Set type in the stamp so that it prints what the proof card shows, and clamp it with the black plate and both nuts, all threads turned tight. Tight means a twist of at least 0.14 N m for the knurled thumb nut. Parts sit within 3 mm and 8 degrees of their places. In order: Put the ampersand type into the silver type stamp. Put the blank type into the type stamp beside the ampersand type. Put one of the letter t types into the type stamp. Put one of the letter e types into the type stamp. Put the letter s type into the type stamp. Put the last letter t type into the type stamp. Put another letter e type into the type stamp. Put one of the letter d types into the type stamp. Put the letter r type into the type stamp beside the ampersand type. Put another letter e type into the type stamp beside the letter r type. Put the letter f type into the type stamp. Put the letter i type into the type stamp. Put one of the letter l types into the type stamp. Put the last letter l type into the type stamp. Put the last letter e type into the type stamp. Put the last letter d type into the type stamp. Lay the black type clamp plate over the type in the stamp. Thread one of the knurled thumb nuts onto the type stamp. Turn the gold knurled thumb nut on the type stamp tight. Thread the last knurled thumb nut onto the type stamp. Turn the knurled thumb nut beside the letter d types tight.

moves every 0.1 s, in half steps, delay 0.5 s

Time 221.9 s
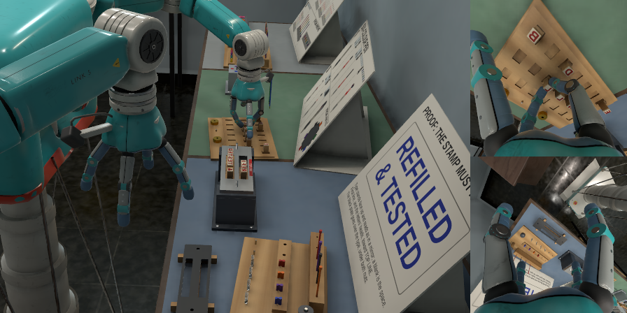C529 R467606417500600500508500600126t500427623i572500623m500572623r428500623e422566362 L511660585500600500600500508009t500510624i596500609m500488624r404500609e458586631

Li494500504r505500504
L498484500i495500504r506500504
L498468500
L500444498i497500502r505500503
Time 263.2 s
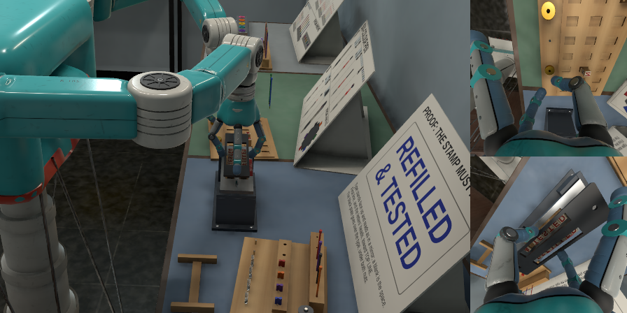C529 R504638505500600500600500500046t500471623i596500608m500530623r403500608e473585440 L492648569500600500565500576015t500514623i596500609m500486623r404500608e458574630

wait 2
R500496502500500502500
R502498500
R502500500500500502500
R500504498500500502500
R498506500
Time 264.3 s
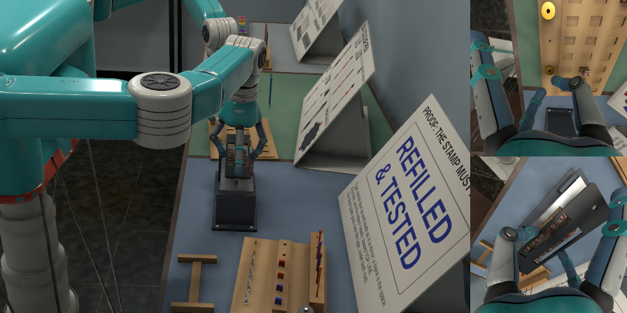C529 R505639505499600500600501500046t500471623i596500608m500530623r403500608e473585440 L492648569500600500565500576015t500514623i596500609m500486623r404500608e458574630

R500506500
R500506500
R498506500
R500504500
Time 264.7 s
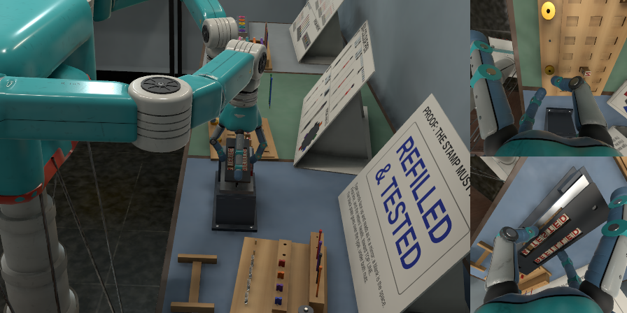C529 R504641505498600500600502500046t500471623i596500608m500530623r403500608e473587440 L492648569500600500565500576015t500514623i596500609m500486623r404500608e458574630

R500502500
R498496500
hold
hold
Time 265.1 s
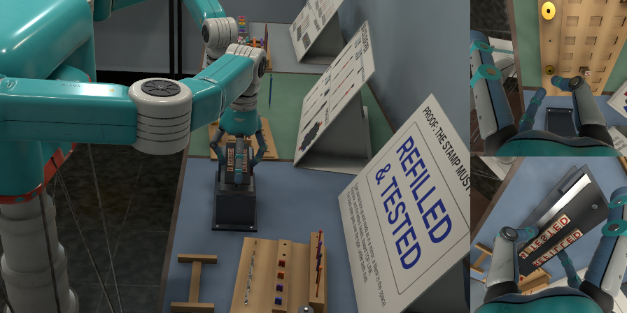C529 R505644505498600500600502500046t500470623i596500608m500529623r403500608e473588440 L492648569500600500565500576015t500514623i596500609m500486623r404500608e458574630

hold
hold
hold
Lt500501500
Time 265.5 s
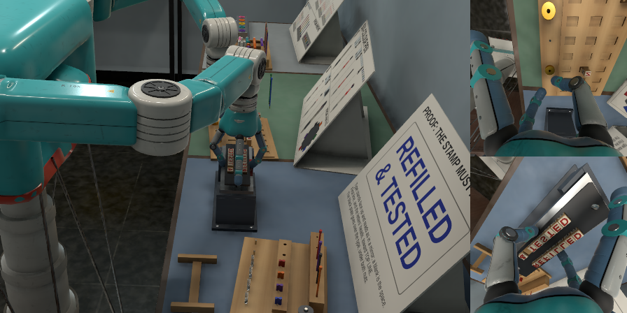C529 R505644505498600500600502500046t500470623i596500608m500529623r403500608e473588440 L492648569500600500565500576015t500514623i596500609m500486623r404500608e458574630

Lt500510503i496500503m500490503r504500503
Lt500529506i489500509m500471506r511500509
Lt500546503i482500512m500453503r519500513
Lt500547497i480500511m500451497r520500512
Lt500532494
Lt500516495
hold
Li499500501
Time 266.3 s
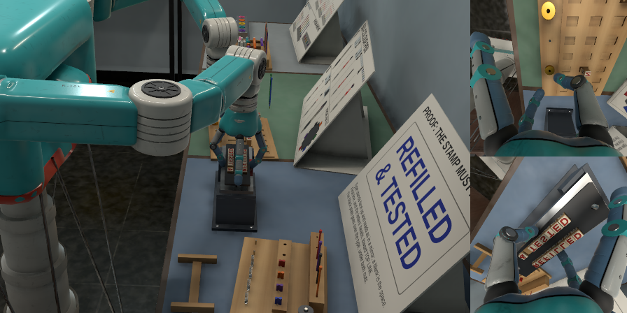C529 R505644505498600500600502500046t500470623i596500608m500529623r403500608e473588440 L492648569500600500565500576049t500532628i590500613m500470628r409500613e458574630

Rt500510496m500485495r500500499 L498498500t500495500i494500501m500504500r506500501
Rt500503499m500496499r500500499 L498500500t500488500i487500501m500511500r513500501
Rt500499500m500501500r499500500 L498504500t500488500i488500500m500511500r512500500
R500496500t500498500m500502500r500500501 L498504502t500490499i490500499m500510499r510500499
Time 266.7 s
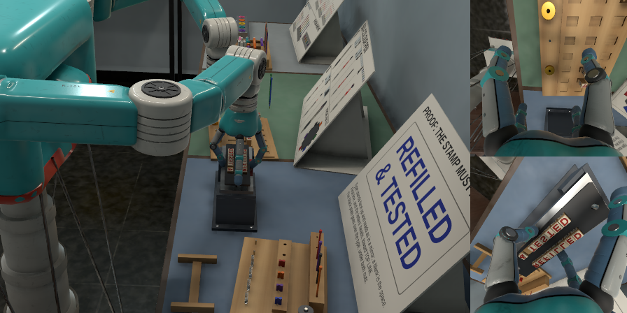C529 R505644505498600500600502500046t500470623i596500608m500529623r403500608e473588440 L492648569500600500565500576126t500572624i573500622m500429624r426500623e458574630

R500494500t500497500m500503500 L498504502t500494499i490500499m500510499r509500499
R500488502t500497500m500504500r501500501 L498504502t500495500i489500500m500510500r510500500
R498482500 L498506500t500495500i488500500m500511500r511500500
R498478500m500503500 L498506500t500494500i488500500m500512500r512500500
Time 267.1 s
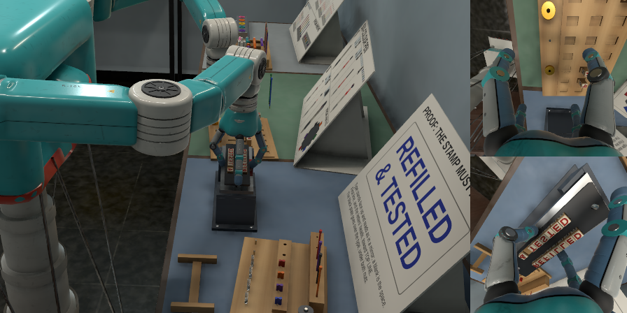C529 R505644505498600500600502500047t500469623i596500608m500529623r404500608e473588440 L492648569500600500565500576121t500568624i567500624m500433624r433500624e458575630

R498472498i500500501m500502500r498500498 L498506500t500493500i488500500m500511500r511500500
R494458491 L498504502t500492500i488500500m500512500r512500500
R488448475 L498504500t500491500i488500500m500512500r512500500
R477448447 L498504500t500491500i488500500m500512500r512500500
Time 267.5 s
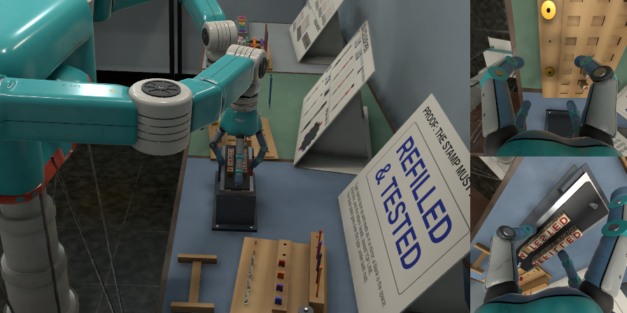C529 R505643505498600500600502500054t500466623i596500608m500533623r404500609e473588440 L492650569500600500565500576095t500556623i552500623m500447623r447500623e459576630

R468456423 L498504500t500489500i488500500m500512500r512500500
R463470405 L498502500t500488500i488500500m500513500r513500500
R460482399e482494393 L500502500t500488500i495500500m500506500r506500500
R460488397500500500500e473494393 L500502500t500488500i495500500m500506500r506500500
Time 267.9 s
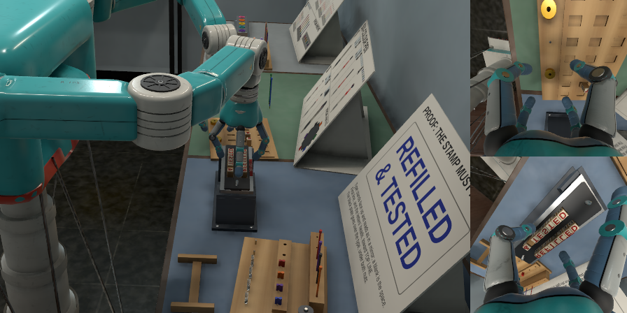C529 R505637504498600500600502500057t500465623i597500608m500535623r405500610e473585439 L492652569500600500565500576077t500549623i540500623m500459623r459500623e459576630

R460490399e465496396 L498502500t500493500i498500499m500502499r502500499
R460492399 L498500500t500497498i491500497m500509497r509500497
R460492401 L498502500t500496500i499500500m500502500r502500500
R459492403 L498504500t500498499i498500499m500503499r503500499
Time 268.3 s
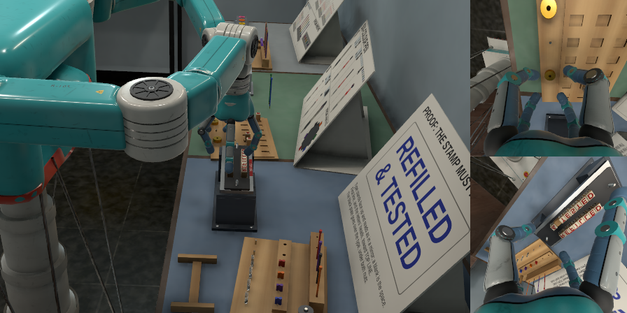C529 R498628486499600500600501500057t500465623i596500609m500535623r405500610e471581416 L492654569500600500565500576046t500534623i525500623m500474624r474500624e459578630

R459490403500500500500 L498504500t500495499i495500498m500505498r505500498
R458490400 L498502500t500498501i502500501m500498501r498500501
R460490399 L498500500t500499500i498500500m500502500r502500500
R460492399 L500500502t500496499i495500498m500505498r506500498
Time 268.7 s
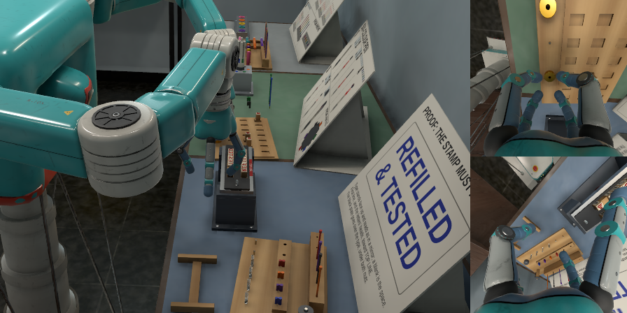C529 R489627463499600501600501500057t500465623i596500609m500535623r405500610e462581394 L492655569500600500565500576032t500525622i519500622m500480622r480500622e459578630

R458492400 L500498502t500500501i503500501m500497501r497500501
R459490403e399466442 Lr496500501
R459488403e395464452 Lt500502501
R462488411
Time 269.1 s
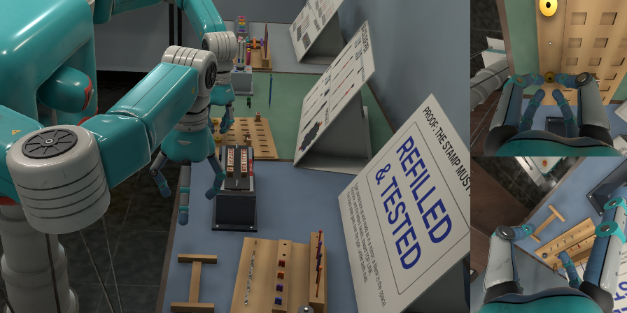C529 R481626442500600501600500500057t500465623i596500609m500535623r405500610e446579375 L492656569500600500565500576026t500521623i518500622m500482622r482500622e459579629

R469492427498500500500 Lm500499500
R483494458
R494496487500500500500
hold
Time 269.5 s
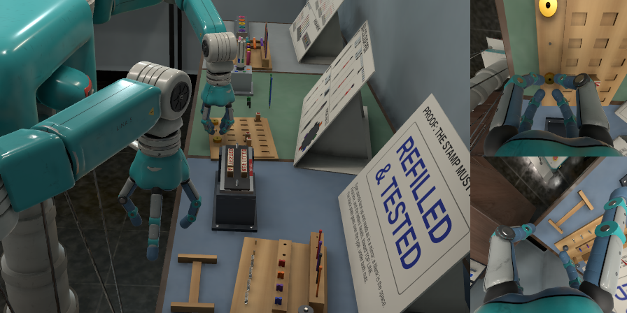C529 R473625422499600501600501500057t500465623i596500609m500535623r405500610e430575364 L492657569500600500565500576026t500521623i519500622m500481622r482500622e459579629

hold
L498508500
L500518500
L500522500
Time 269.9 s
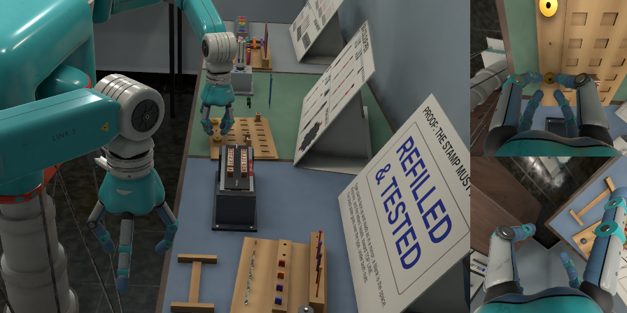C529 R467623407500600500600500500057t500465623i596500609m500535623r405500610e413569359 L492657569500600500565500576029t500521623i521500623m500479623r479500623e459579629

R498496500 L498520498
L498514498
L500506500
L500502502
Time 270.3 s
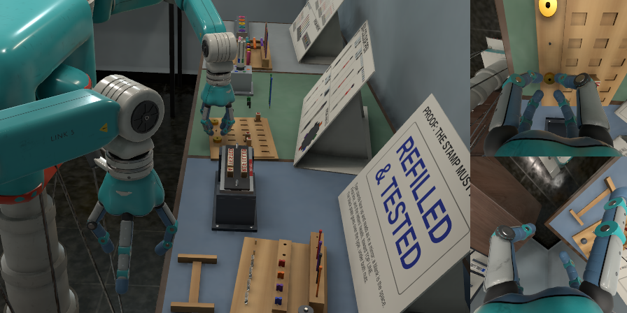C529 R467624407500600500600500500057t500465623i596500609m500535623r405500610e413569359 L492658569500600500565500576029t500521623i521500623m500479623r479500623e460579629

hold
hold
hold
L500498498t500495500i495500500m500505500r504500500
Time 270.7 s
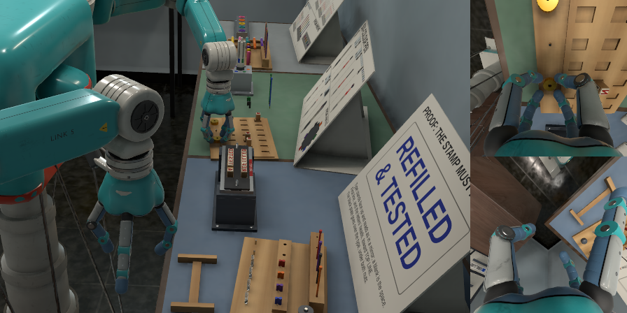C529 R467623407500600500600500500057t500465623i596500609m500535623r405500610e413569359 L492662569500600500565500576029t500521623i521500623m500479623r479500623e461582628

hold
Lt500495500i495500500m500505500r504500500
L500496500t500495500i495500500m500505500r505500500
L498494500t500497500i495500500m500505500
L498490500t500499500i499500500m500502500r501500500
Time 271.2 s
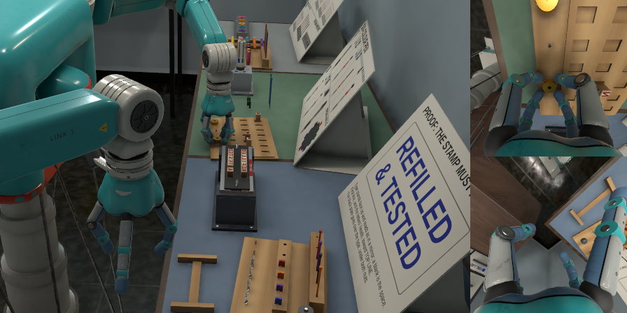C529 R467623407500600500600500500057t500465623i596500609m500535623r405500610e413569359 L492663569500600500565500576029t500521623i521500623m500479623r479500623e461583628

L498472498t500496497i494500496m500506496r505500497
L500446498t500492496i489500494m500511494r510500495
L500418498500498500500t500490495i486500492m500514492r513500493
L499400494500494500500
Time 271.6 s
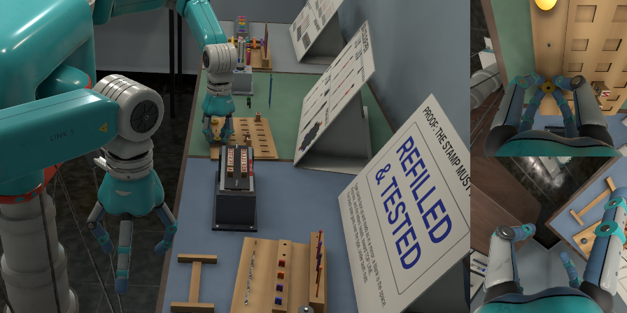C529 R467623407500600500600500500057t500465623i596500609m500535623r405500610e413569359 L493663569500600500565500576019t500516624i517500624m500483624r483500623e461583628

L501400472500492500500i487500494e504450489
L504412446500490500500m500513494
L509436418500490500500
L514462403500490500500
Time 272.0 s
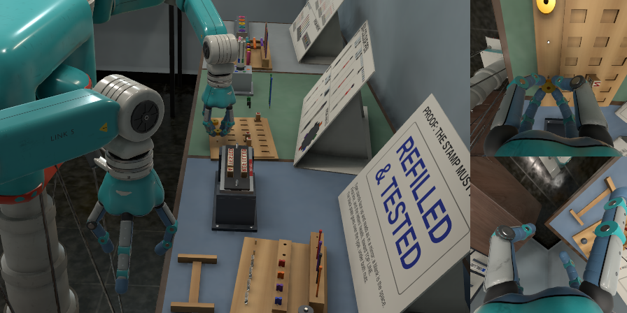C529 R467623407500600500600500500057t500465623i596500609m500535623r405500610e413569359 L493655569500600500565500576018t500515623i516500623m500484623r484500623e460580629

L514482393500488502500
L513492388500488500500
L513494387500490500500
L515496391500490500500
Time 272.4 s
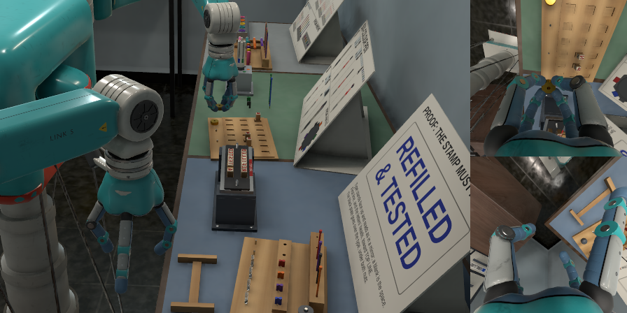C529 R467623407500600500600500500057t500465623i596500609m500535623r405500610e413570359 L494636560501600500560500580017t500515623i515500623m500485623r485500622e461570626

L513496388498488500500
L513496388498488498500
L513498388500490498500
L513498388500490500500
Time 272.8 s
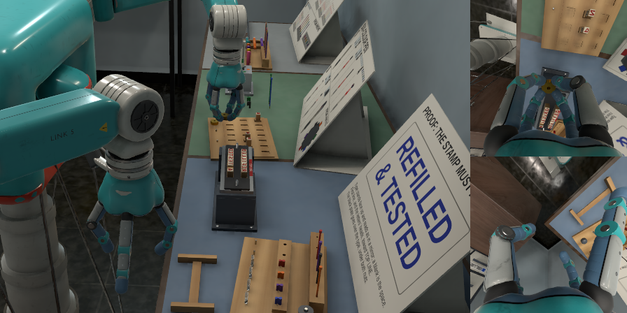C529 R467623407500600500600500500057t500465623i596500609m500535623r405500610e413570359 L498633534500600501552500585017t500515623i515500623m500485623r485500622e477571602

L515502391498490500500
L513506397498492498500
L509514422
L505520450
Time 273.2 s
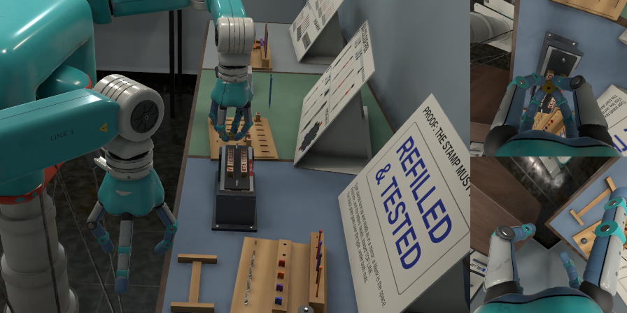C529 R467623407500600500600500500057t500465623i596500609m500535623r405500610e413570359 L501633509500600501545500589017t500515623i515500623m500485623r485500622e484572579

L502514478
hold
hold
hold
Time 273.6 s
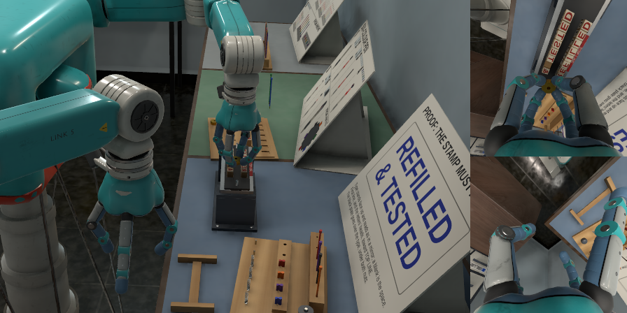C529 R467624407500600500600500500057t500465623i596500609m500535623r405500610e413570359 L504635488500600501540500592017t500515623i515500623m500485623r485500622e483575557

L498498502500496500500
L500504502500490500500
L499508504500488500500
L497508504500486500500
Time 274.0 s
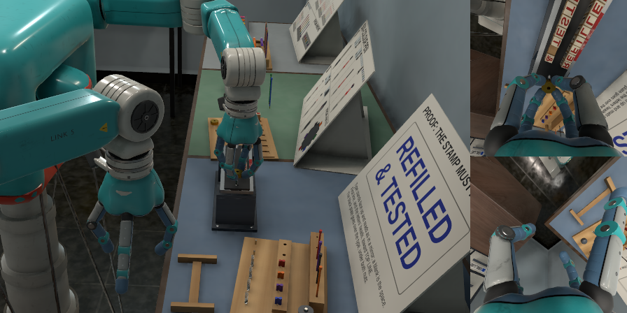C529 R467623407500600500600500500057t500465623i596500609m500535623r405500610e413570359 L504637485500600500540500592017t500515623i515500623m500485623r485500622e482577553

L497506504500480500500
L498506502500476500500
L498506502500476500500
L498508502500476500500
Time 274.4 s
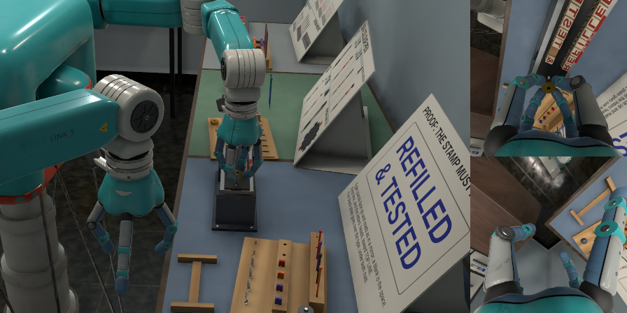C529 R467623407500600500600500500057t500465623i596500609m500535623r405500610e413570359 L504638485500600500535500594017t500515623i515500623m500485623r485500622e482577554

L498508502500474500500
L498506502500476500500
L498502502500486500500
L498496500500506500500
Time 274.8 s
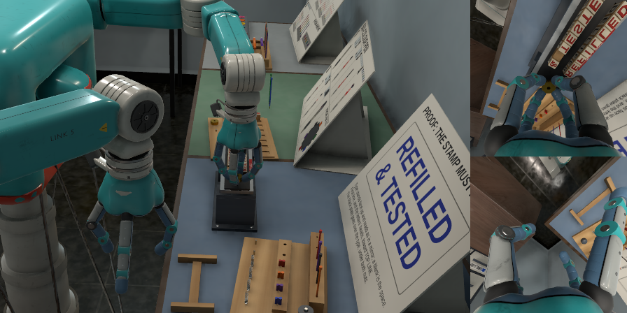C529 R467623407500600500600500500057t500465623i596500609m500535623r405500610e413570359 L504641486500600500518500598017t500515623i515500623m500485623r485500622e483578554

hold
L498498502500506500500
hold
hold
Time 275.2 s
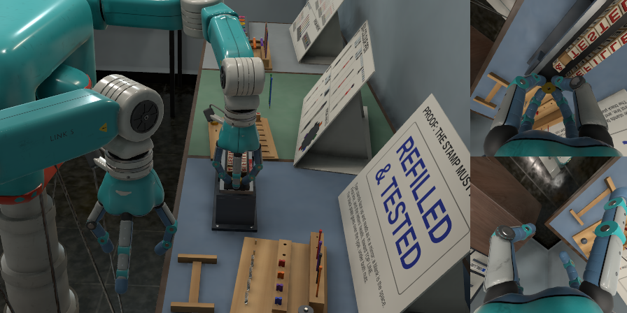C529 R467623407500600500600500500057t500465623i596500609m500535623r405500610e413570359 L504642486500600500503500600017t500515623i515500623m500485623r485500622e483579554

hold
L498496502500548500500t500490495i488501494r513501493
L498496502500594500500i487501494m500514493r514501493
L498496500500610500500i487501494r514501493
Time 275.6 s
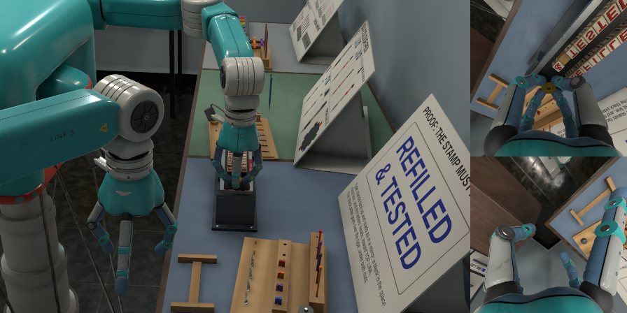C529 R467623407500600500600500500057t500465623i596500609m500535623r405500610e413570359 L504642486500600500508500600017t500515623i515500623m500485623r484500622e483579554

L498496500500612500500i487501494m499515493r514501493
L498498502500612500500i487501493m499515493r514501493
L498498502500610500500
L498498500500610500500
L498498500500610500500
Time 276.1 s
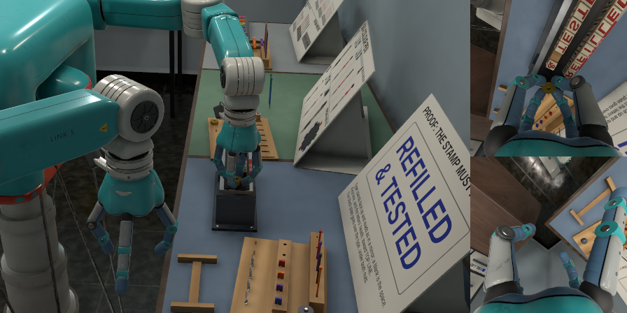C529 R467624407500600500600500500057t500465623i596500609m500535623r405500610e413570359 L504642486500600500550500587017t500515623i515500623m500484623r484500622e483579554

L498496502498612500500
L498498502498612500500
L498498502500610500500
L498496500500610498500
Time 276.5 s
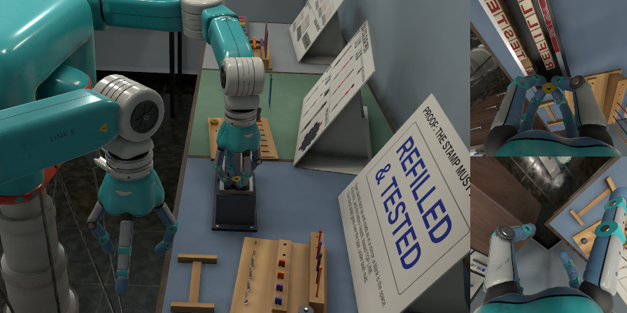C529 R467623407500600500600500500057t500465623i596500609m500535623r405500610e413570359 L504642486500600500598500521017t500515623i515500623m500485623r484500622e483580554

L498496500500612500500i487501494m499513493r514501493
L498496502500610500500
L498496502500610500500
L498498502500612500500
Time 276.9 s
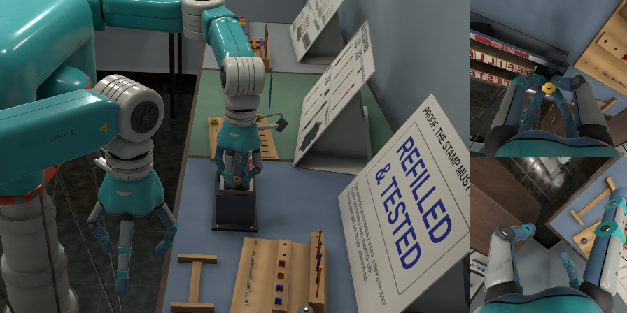C529 R467624407500600500600500500057t500465623i596500609m500535623r405500610e413570359 L504642486500600500587500450017t500515623i515500623m500485623r484500622e483581555

L498498502500612500500i486501493m499514493r514501493
L498496502500612500500i486501493m499514493r513501493
L498496502500610500500t500489494i486501493m499514493r513501493
L498496502500610500500i486501493m499514493r513501493
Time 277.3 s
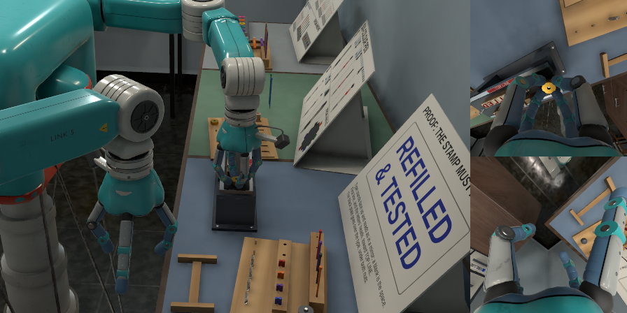C529 R467624407500600500600500500057t500465623i596500609m500535623r405500610e413570359 L504642486500600500522500402017t500515623i515500623m500485623r485500622e483581555

L498496502500612500500i486501493m499514493r513501493
L498496502500612500500i486501493m499514493r513501494
L500496502500610500500i486501493m499514493r513501494
L500496502500610500500i486502493m499514493r513501494
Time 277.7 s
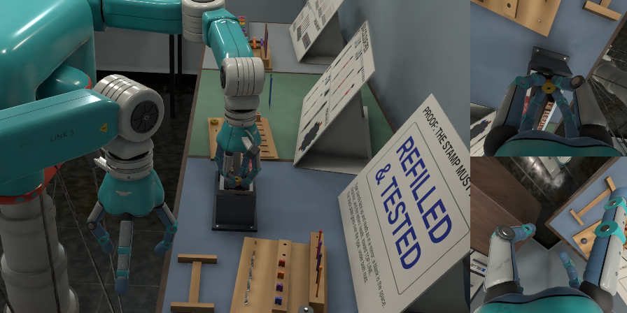C529 R467624407500600500600500500057t500465623i596500609m500535623r405500610e413570359 L504642486500600500434500425017t500515623i515500623m500485623r485500622e483582555

L498496502500610500500i486502493m499514493r513502493
L498496502500612500500i486502493m499514493r513502493
L498498502500610500500t500490495i486502493m499515492r513502493
L498498502500602500500i486502493m499515492r513502493
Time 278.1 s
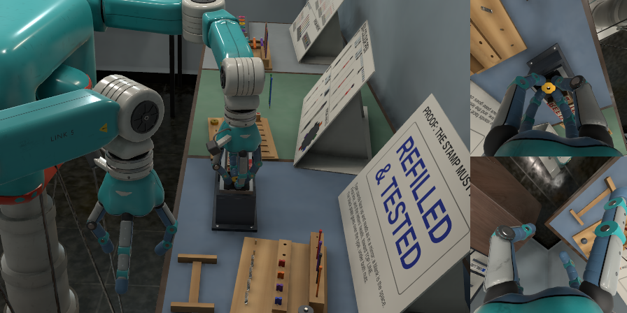C529 R467624407500600500600500500057t500465623i596500609m500535623r405500610e413570359 L504642486500600500400500498017t500515623i515500623m500485623r485500622e483582555

L498496502500566500500i486502493m499515492r513502493
Li486502493m499515492r514502493
Li486502493m499515492r514502493
Li486502493m499515492r514501493
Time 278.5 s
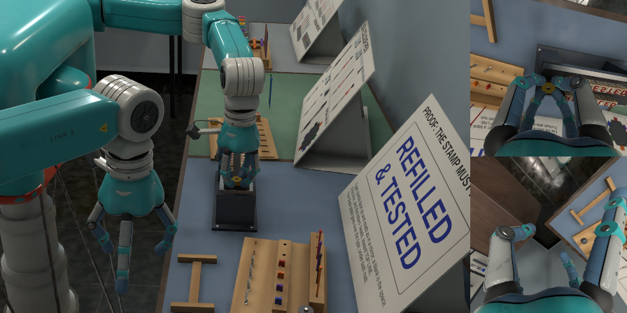C529 R467624407500600500600500500057t500465623i596500609m500535623r405500610e413570359 L504642486500600500424500565017t500515623i515500623m500485623r485500622e483583555

Lt500492496i490501495m499511494r510501495
L498494502500498500500t500497499i496500499m500504499r504500499
L498492500500492500500t500501500i501500500m500499500r499500500
L498486500500468500500t500502500i502500500m500498500r498500500
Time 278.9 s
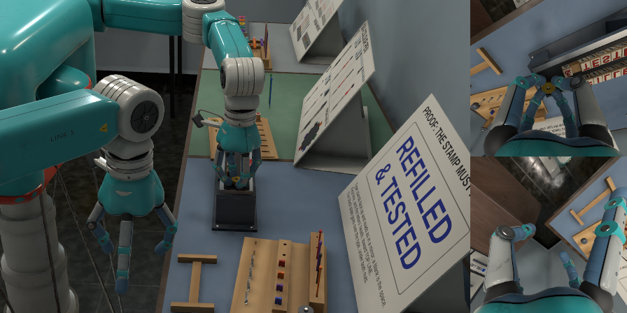C529 R467624407500600500600500500057t500465623i596500609m500535623r405500610e413570359 L504642486500600500464500593017t500515623i515500623m500484623r485500622e483583555

L498484500500440500500t500503499i503500499m500497499r497500499
L500486500500412498500t500502500
L500494500500392498500t500502500i503500500m500498500r499500500
L498496502500384500500r499500501
L498496502500382500500t500502501r499500501
L498496500500380500500t500501500
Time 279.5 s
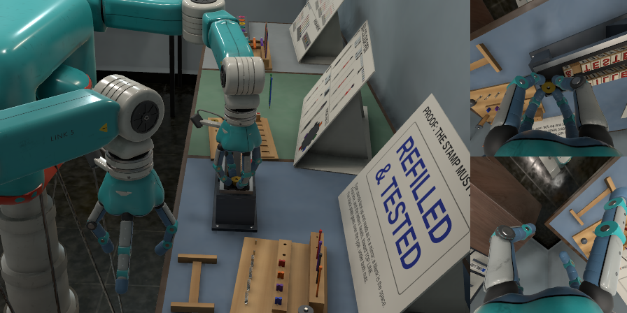C529 R467623407500600500600500500057t500465623i596500609m500535623r405500610e413570359 L504641486499600500449500586021t500517623i517500623m500482623r482500623e483582555

L498496500500382500500t500501500
L498496500500382500500
L500496500500380500500
L498498500500382500500
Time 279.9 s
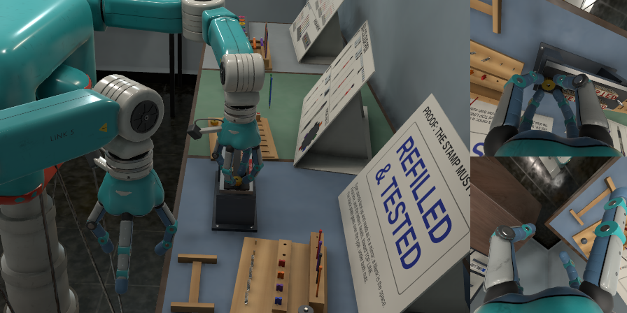C529 R467623407500600500600500500057t500465623i596500609m500535623r405500610e413570359 L504640486500600500406500534025t500519623i519500623m500480623r481500623e483581555

L498498502500382500500
L498496502500382498500
L498496502500380498500
L498496500500382500500
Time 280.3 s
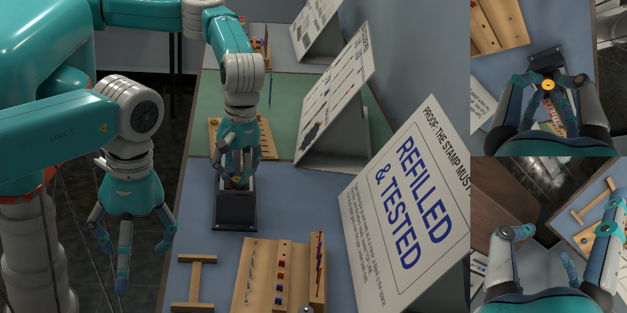C529 R467623407500600500600500500057t500465623i596500609m500535623r405500610e413570359 L504640486500600500421500439026t500520623i520500623m500480623r480500623e483580555

L498496500500380500500
L498496500500382500500
L498496500500382500500
L500496500500380500500
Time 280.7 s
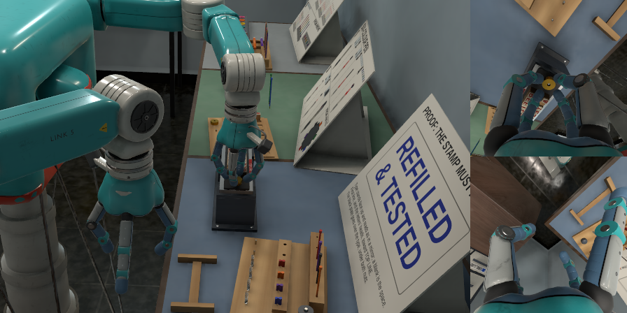C529 R467623407500600500600500500057t500465623i596500609m500535623r405500610e413570359 L504640486500600500486500401026t500520623i520500623m500480623r480500623e483580555

L500498500500382500500e500504500
L500498500500382500500
L498496500500382500500
L498496500500382500500
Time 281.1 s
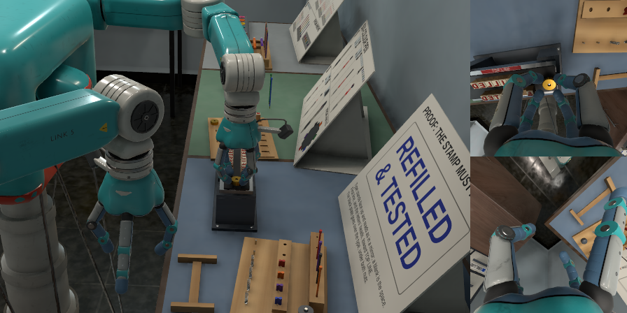C529 R467623407500600500600500500057t500465623i596500609m500535623r405500610e413570359 L504640486500600500576500435026t500520623i520500623m500480623r480500623e483579555

L498498500500382500500
L498498500502382500500
L498498500502384500500
L498502500500396500500
